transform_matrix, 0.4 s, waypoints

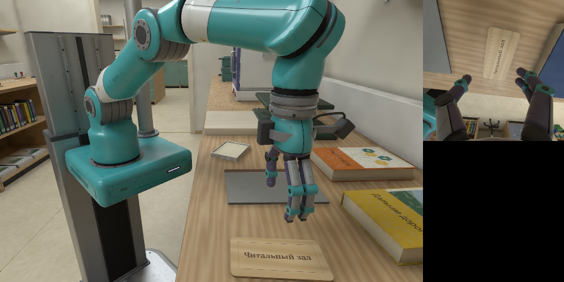R 571 42 111, -1 0 -100, 83 -56 -1, 72, tips 0 -43 122, 10 43 123, -10 43 123. Camera 727 -253 317, -68 65 -35, 69 72 -1
matrix: 0.562 0.827 -0.008 0.571 0.827 -0.562 0.003 0.042 -0.002 -0.008 -1.000 0.111; gripper: 0.072; thumb: 0.000 -0.043 0.122; index: 0.010 0.043 0.123; middle: -0.010 0.043 0.123

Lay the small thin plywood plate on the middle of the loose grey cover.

matrix: 0.731 0.683 0.002 0.592 0.683 -0.731 0.003 0.040 0.003 -0.001 -1.000 0.041; thumb: 0.000 -0.044 0.122
